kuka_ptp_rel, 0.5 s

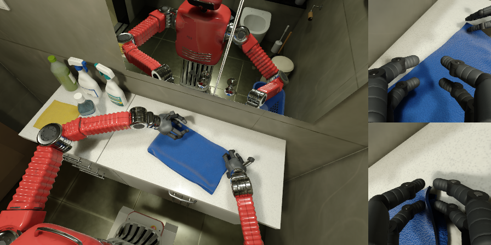R joints 44 59 -23 110 -129 65 -32, 649 -379 33, 76 12 -64, -24 -86 -44, 10, tips 18 -13 145, 18 12 145, -18 14 146, -18 -14 146. L joints 100 20 -82 83 -93 47 -85, 664 -106 127, 39 -69 -61, -87 -50 0, 29, tips 18 22 147, 18 -22 146, -18 -22 146, -18 22 146. Torso joints 313. Camera 257 -206 922, 48 11 -87, 32 -95 5

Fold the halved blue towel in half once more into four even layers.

R: PTP_REL {A1 0.30, A2 -0.25, A3 -0.10, A4 -0.14, A5 0.02, A6 0.16, A7 0.01}
R: GRIP(7.2)
R: SET_thumb({thumb_x 0.0, thumb_y 2.0, thumb_z 1.0})
R: SET_index({index_x 0.0, index_y -0.8, index_z 1.4})
R: SET_middle({middle_x 0.0, middle_y -1.1, middle_z 1.9})
R: SET_ring({ring_x 0.0, ring_y 0.2, ring_z 1.2})
L: GRIP(29.3)
